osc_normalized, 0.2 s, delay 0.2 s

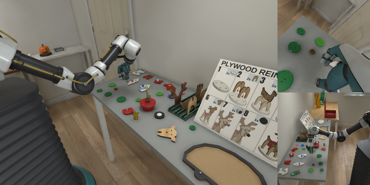R 564 -279 885, -2 -1 -100, 40 92 -2, 37, tips 15 21 125, 24 73 125, 6 73 125, -10 40 66, -21 39 60. Base. Camera -139 -858 1297, 72 49 -50, 53 -85 -8

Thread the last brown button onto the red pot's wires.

[0.022, 0.188, -0.080, 0.016, 0.004, 0.202, 0.22, 0.000, 0.000, 0.000, 0.000, 0.000, 0.000, 0.000, 0.000, 0.000, 0.000, 0.000, 0.000, 0.000, 0.000, 0.000, 0.000, 0.000, 0.000]
